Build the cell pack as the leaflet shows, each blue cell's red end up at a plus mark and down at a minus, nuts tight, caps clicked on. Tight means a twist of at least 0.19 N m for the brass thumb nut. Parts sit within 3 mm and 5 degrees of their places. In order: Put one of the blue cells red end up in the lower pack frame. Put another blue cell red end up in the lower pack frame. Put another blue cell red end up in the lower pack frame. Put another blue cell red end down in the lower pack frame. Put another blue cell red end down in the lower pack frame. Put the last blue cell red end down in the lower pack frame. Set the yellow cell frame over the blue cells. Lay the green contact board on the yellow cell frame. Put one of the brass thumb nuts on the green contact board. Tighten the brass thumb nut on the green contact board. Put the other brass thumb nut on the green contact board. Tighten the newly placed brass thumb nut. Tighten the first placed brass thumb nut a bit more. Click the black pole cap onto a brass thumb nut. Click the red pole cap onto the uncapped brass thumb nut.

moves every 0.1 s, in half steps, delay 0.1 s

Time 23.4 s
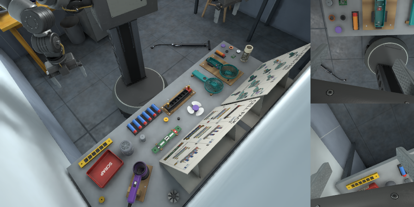C558 R396670388500600500588500547110e348572418 L582666481500600500412500453110e583575539

hold
B504500498
B516500493
B531500486
B545499480
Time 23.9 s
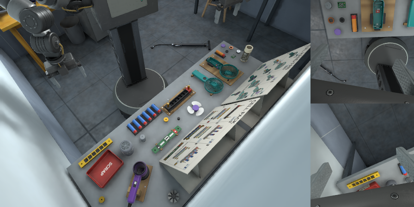C558 R396669385500600499589500546110e349572414 L584665474500600499411500454110e586575531

B554499475
R501504493 B559499474
B559499474
L497498504 B555499475
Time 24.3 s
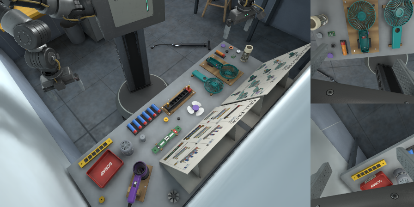C558 R396670365500600500592500539110e351572400 L591666441500600500408500461110e597575500

B546499479
B532499486
R500498504 B517500492
L498496510
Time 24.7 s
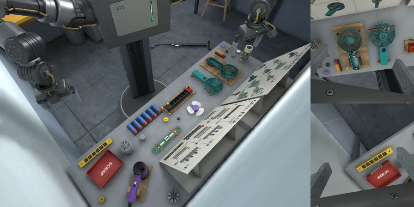C558 R395671354500600501594500535110e352572392 L593667420500600501406500465110e602575479

hold
hold
hold
L501502493
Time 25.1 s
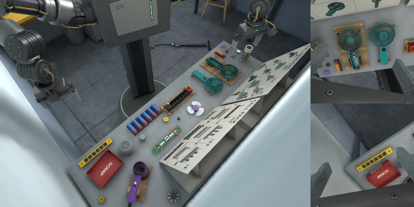C558 R395670356500600500594500535110e352572392 L593666422500600500406500465110e602575480

R500502496
hold
hold
hold
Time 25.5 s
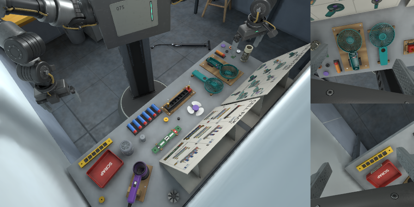C558 R395670355500600500594500535110e352572391 L593666422500600500406500465110e602575480

hold
hold
hold
R494496501499500498500
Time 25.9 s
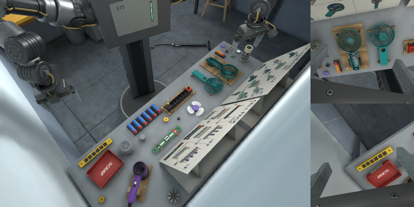C558 R395670355500600500594500535110e352572391 L593666421500600500406500465110e602575480

R485494501498500496500
R478492500497500495500
R469490500499498494500
R462490501497498490500e455510536
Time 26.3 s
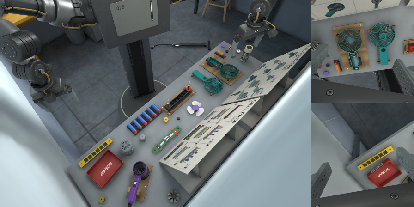C558 R391668355503600499594497535110e347574395 L593666421500600500406500465110e602575480

R460490505496498488500e448516544
R459492507496496484500e439528549
R459496512497492481500e433540549
R462502513496490479500e431550550
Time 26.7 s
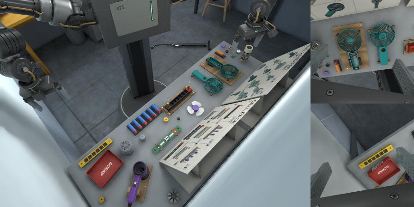C558 R384667356514599497592488538110e335579404 L593666422500600500406500465110e602575480

R469510514495488478500e432562548
R480516514496484475500e437572543
R494522514495480471500
R509526513494476470500
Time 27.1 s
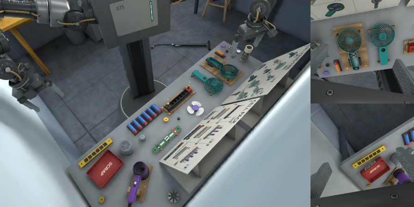C558 R379670359531595496584474548110e322593413 L593666422500600500406500465110e602575480

R524528512491470469500e460596514
R537526511491466469500e468600503
R551526508489464470500e478606488
R564522506486460469500e491602478
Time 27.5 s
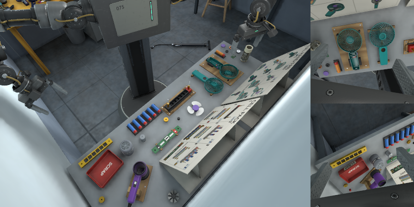C558 R386675361552586499564462567110e316612415 L593666422500600500406500465110e602575480

R572516506485458470500e503592470
R579510505486456471500
R581506504485456474500
R581500504484458477500e527562451
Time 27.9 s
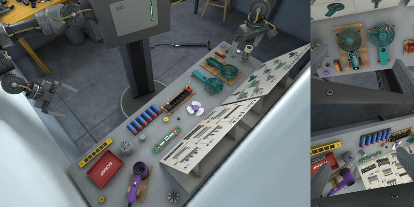C558 R401677362566574509533460586110e317630407 L593666422500600500406500465110e602575480

R578494503481460480500e530546449
R574490505482460482500e534530447
R566488507483464484500
R555488508485468488500
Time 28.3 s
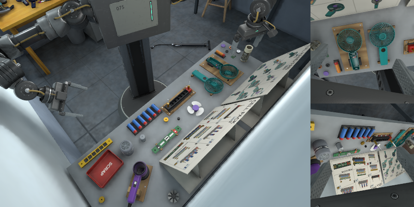C558 R415676363571567519504469595110e324637396 L593666421500600500406500465110e602575480

R547490508487474488500e526514462
R536490504489478492500e523506470
R527492504492484493500e516502478
R517494503496490496500
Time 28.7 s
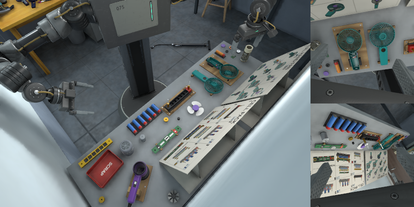C558 R423674364572565525487477596110e328640390 L593666421500600500406500465110e602575480

hold
hold
hold
R500500500
R507500501497498499500
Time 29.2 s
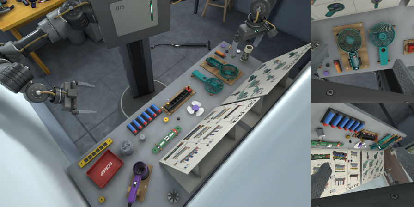C558 R424674364572564526485477596110e329640389 L593666421500600500406500465110e602575480

R521502503492490497500
R541502506488480495500e527506473
R560504512482470491500e540506455
R578504517477462489500e554502443
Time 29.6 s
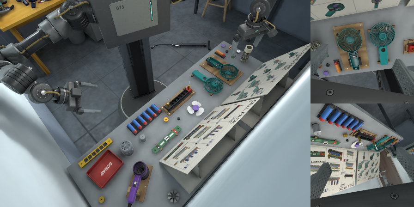C558 R431674365571564530473486595110e334641384 L593666422500600500406500465110e602575480

R592504523470452489500e571498433
R602500529464444487500e588486422
R608500537458436488500e603474421
R610502545453428488500e619458420
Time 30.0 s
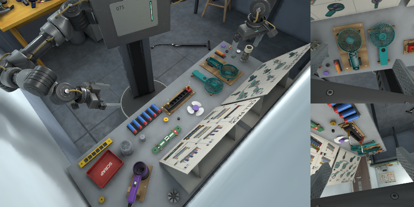C558 R450675371563566540440510579110e350639370 L593666421500600500406500465110e602575480

R604504551448424490500e627436427
R593508551445422494500e632418438
R577510546443420498500e636402454
R560516539443420502500e638392471
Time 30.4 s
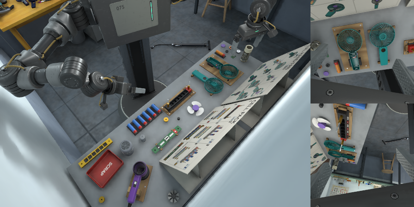C558 R469677380544579542411534529110e376624357 L593666421500600500406500465110e602575480

R543518528443422507500e636384490
R527520513445426510500e627382508
R513518498449430515500e616384522
R502512486454440516500e602396534
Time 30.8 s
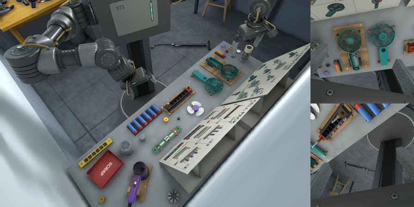C558 R476680383520594526409528469110e401602357 L593666421500600500406500465110e602575479

R495506476459448516500e588406541
R489502474465456515500e570422541
R489500474471466514500e557438538
R491498478479476511500e542456530
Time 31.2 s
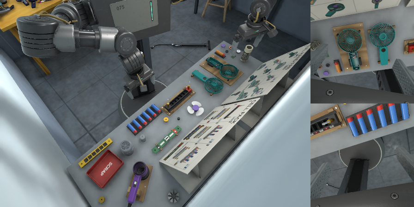C558 R474681379504600506422507437110e416586365 L593666422500600500406500465110e602575480

R493498486487486509500e525474519
Re511488508
R499500498498498501500
hold
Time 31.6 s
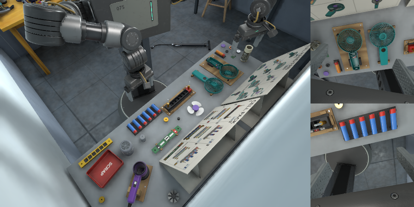C558 R473681377500600500426500432110e419582367 L593666421500600500406500465110e602575480

hold
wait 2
L504498503
L509494509498496501500
L516490514496494502500
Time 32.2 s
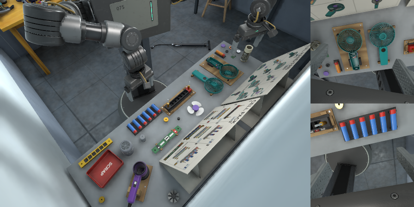C558 R473681377500600500426500432110e419582367 L593666422500600500406500465110e602575481

L522488522495490503500e506500544
L528486529493488504500e507502555
L529484535489486505500e509508567
L531486538488486508500e514518576
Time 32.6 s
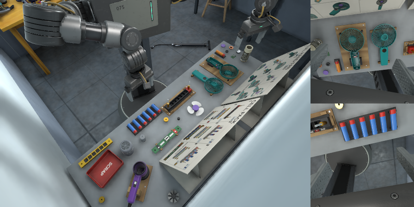C558 R473681377500600500426500432110e419582367 L598663426498600496409496459110e604576491

L530490541488484511500e514526580
L526496543487484513500e513534583
L521500541486486516500e513544583
L512506537485488519500e514554580
